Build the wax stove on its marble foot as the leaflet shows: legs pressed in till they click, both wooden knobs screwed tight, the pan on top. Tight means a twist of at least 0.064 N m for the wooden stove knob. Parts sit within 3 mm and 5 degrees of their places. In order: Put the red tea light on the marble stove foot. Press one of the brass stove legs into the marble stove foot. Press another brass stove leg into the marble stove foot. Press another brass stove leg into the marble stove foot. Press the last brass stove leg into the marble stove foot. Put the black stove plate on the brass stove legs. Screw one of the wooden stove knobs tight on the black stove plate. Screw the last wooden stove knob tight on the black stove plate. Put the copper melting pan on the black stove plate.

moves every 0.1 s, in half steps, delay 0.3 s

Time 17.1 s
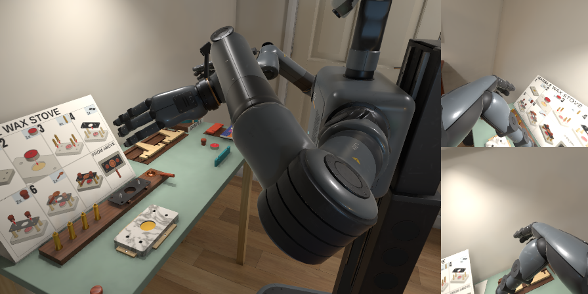C527 R485570515420547463448475582096t517487622i529606624m506607625r482607621e609592547 L461564403437561547562505578096t517513622i529394624m506393625r482393621e524550315

hold
R500494500 L500494500
R500482500e500482500 L500482500e500482500
R500468500e502466500 L500468500e500464500
R502456500e500456500 L502456500e500458500
R502450500e495456503 L502448500e498458500
R500454500e497458503 L500454500e500460500
R498460500e498460500 L500460500e500460500
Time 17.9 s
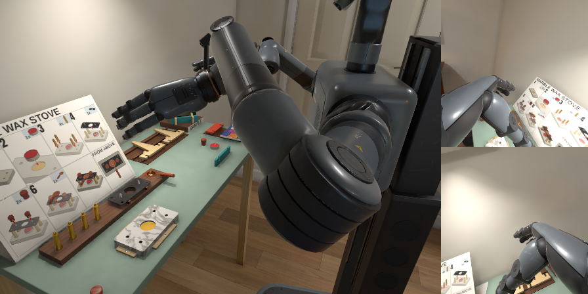C527 R484565515420547463448475582096t517487622i529606624m506607625r482607621e609588547 L461559403437561547562505578096t517513622i529394624m506393625r482393621e524546315

R500460500e500460500 L500462500e500460500
R500460500e500460500 L500460500e500460500
R500462500e500460500 L500460500e500460500
R500468500e503464497 L500468500e502462500
R500482500e507474494 L500482500e502472498
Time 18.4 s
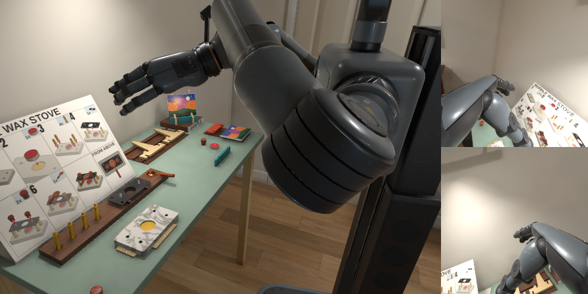C527 R484553515420547463448475582096t517487622i529606624m506607625r482607621e608577548 L461547403437561547562505578096t517513622i529394624m506393625r482393621e524534315

hold
L500500500
hold
hold
L502496498
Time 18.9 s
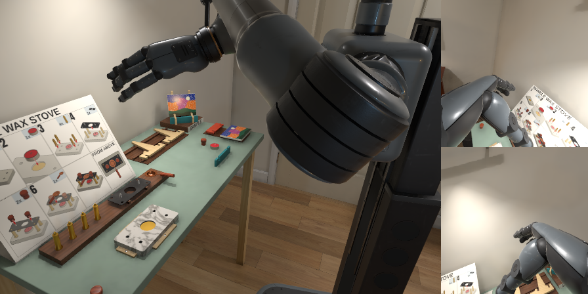C527 R485547515420547463448476582096t517487622i529606623m506607625r482607621e609569547 L461541403437561547563505578096t517513622i529394624m506393625r482393621e524526315

L511484483
L522472469
L525470466
L524472470
L521476475
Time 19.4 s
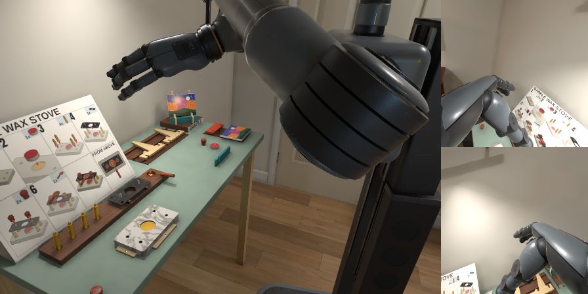C527 R484547516420547463448476582096t517487622i529606623m506607625r482607621e609569547 L462539402437561547562505578096t517513622i529394623m506393625r482393621e527524314

L521474475498502500500
L527464463
L534454449500500500500e643488524
L533456448e606528505
L527466455502500500500e569538499
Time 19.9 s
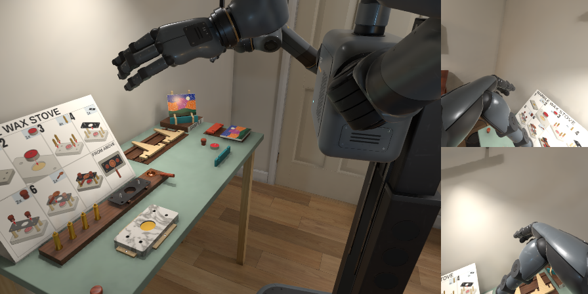C527 R484547515420547463448476582096t517487622i529606623m506607625r482607621e609569547 L469532392437562547563506578096t517513622i529394623m506393625r482393621e558500315

L513482475
hold
hold
hold
hold
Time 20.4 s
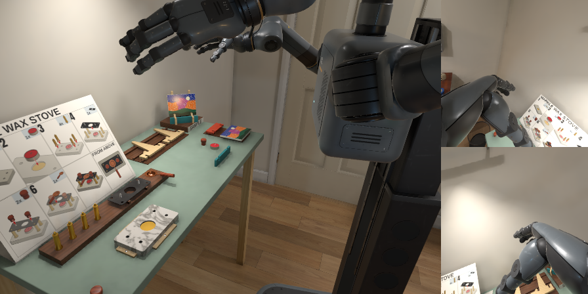C527 R485546515420547463448475582096t517487622i529606624m506607625r482607621e609569547 L475523382437561547563505578096t517513622i529394623m506393625r482393621e585503318

Rm500493500r500499500
Rm500467495r502480501
Rm500445474r504449488
Ri500499500m500449458r505438458
Rm500472461r503458448
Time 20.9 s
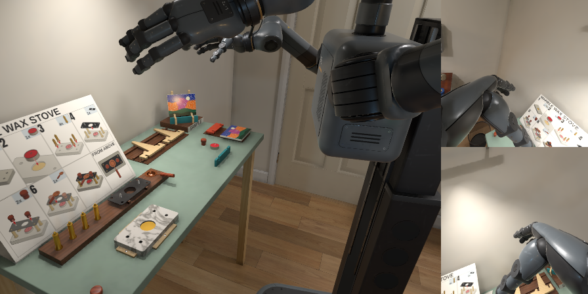C527 R485547515420547463448475582096t517487622i529606623m506602625r482605621e609569547 L475523382437561547563505578096t517513622i529394623m506393625r482393621e584503318

Rr501485461
Rm500497492
Rm500499495r500500495
Rm500500496 B500500501
B500500508
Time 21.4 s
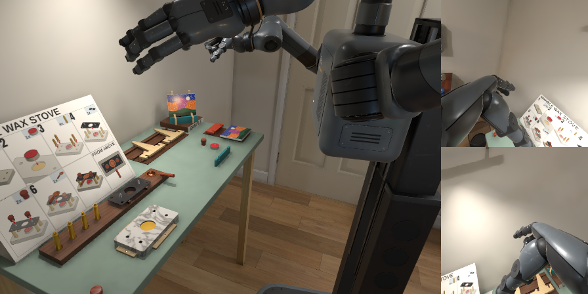C527 R485547515420547463448475582071t517487622i529605624m506544579r487540570e609569547 L475523383437561547563505578096t517513622i529394623m506393625r482393621e584503318

B500500522
L502500498 B500500538
R499500496 B500500552
B500500562
R500498496 B500500568
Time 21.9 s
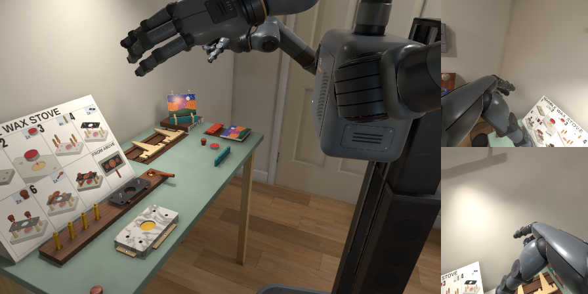C527 R481547511421547460445476580071t517487622i529605624m506544575r487540567e606569548 L477523378435561544559505580096t517513622i529394623m506393625r482393621e587503318

L500500498 B500500570
R500500500 B500500569
B500500565
B500500558
B500500546
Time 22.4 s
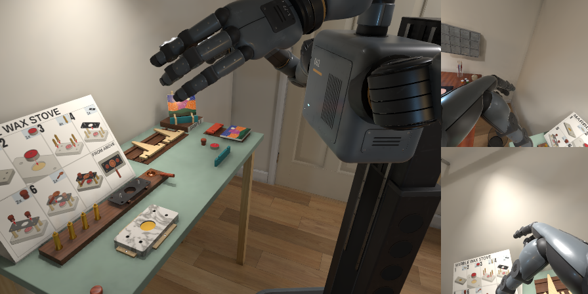C527 R464547481434547442427475564071t517487622i529605624m506544575r487540567e577569548 L492523351426561527538505592096t517513622i529394623m506393625r482393621e613503320

R500500502 B500500532
L499498504 B500500517
R501500504 B504500504
R501500504 B515500499
B525500498
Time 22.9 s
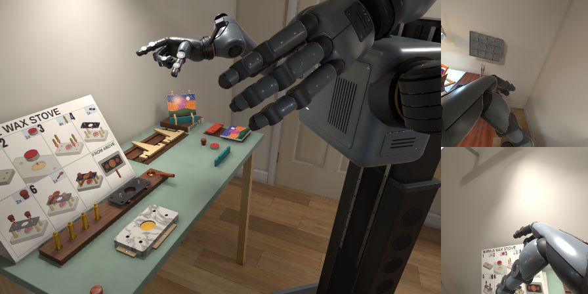C527 R456547458445547431417475550071t517487622i529605624m506544575r487540567e554569543 L508523335422561514521505598096t517513622i529394623m506393625r482393621e634503326

L486506497 B527500500
B517500500
hold
hold
hold
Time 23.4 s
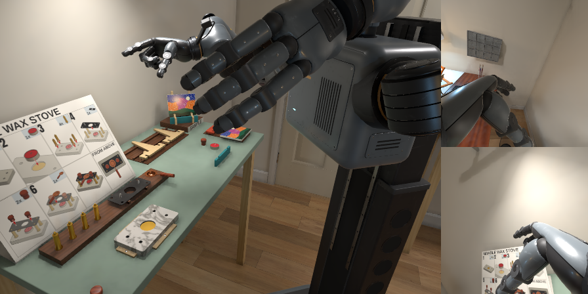C527 R446547455445547431417476550071t517487622i529605624m506544575r487540567e545569540 L497524332422562514521505598096t517513622i529394623m506393625r482393621e626503324

hold
hold
hold
hold
hold
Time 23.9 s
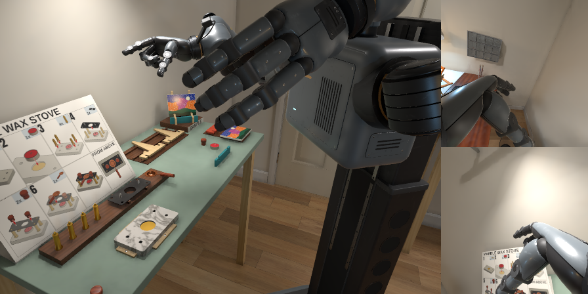C527 R447546455445547431417475550071t517487622i529605624m506544575r487540567e544569540 L499523333422561514521505598096t517513622i529394623m506393625r482393621e625503324

hold
hold
R497502497
R498506491500498498500
R504510483499496496500
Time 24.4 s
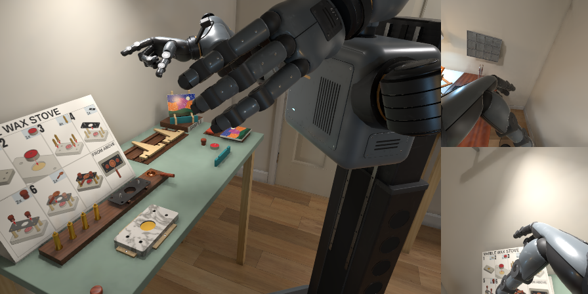C527 R447546455445547431417475550071t517487622i529605624m506544575r487540567e544569539 L498523332422561514521505598096t517513622i529394623m506393625r482393621e625503324

R507516471500492492500
R508524461501490490500
R510532453501488486500
R513540448502488482500
R518548447505488481500e458470502
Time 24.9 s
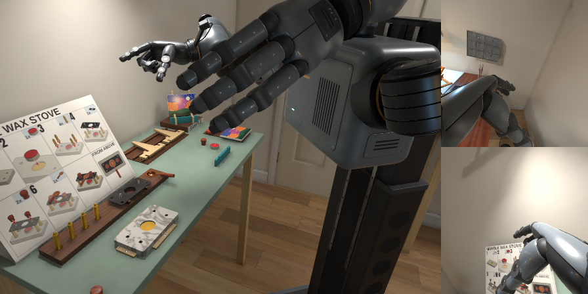C527 R448549450450549429414479546071t517487622i529605624m506544575r487540567e541568540 L498523332422561514521505598096t517513622i529394623m506393625r482393621e625503324

R523556448507488479500e458464502
R526564453508488475500e458458502
R529572460511490474500e457452497
R530578472515494473500e459448498
R530584489520498470500e460442496
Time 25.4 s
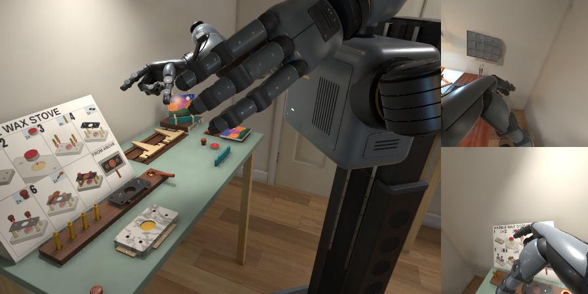C527 R453563436468560426407493535071t517487622i529605624m506544575r487540567e531561540 L498523332422561514521505598096t517513622i529394623m506393625r482393621e625503324

R529586509524502471500e467438494
R526586529526508471500e474430498
R522584551528516472500e483424496
R517578572529522474500e489428493 Le500500500
R514568590529528476500e500432494
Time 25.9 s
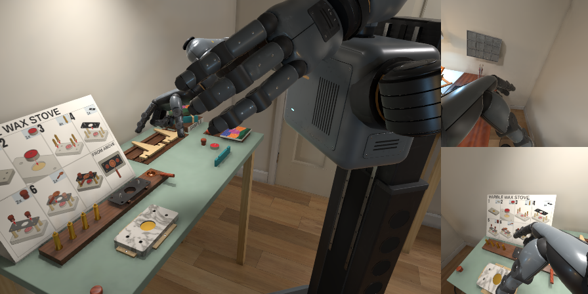C527 R462587433487577438407513535071t517487622i529605624m506544575r487540567e520547539 L498523332422561514521505598096t517513622i529394623m506393625r482393621e625503324

R512558606530534479500e505428495
R513546621530538481500e516432494
R513532629527542484500e526438494
R518522634526548488500
R524512634523550489500e536450495
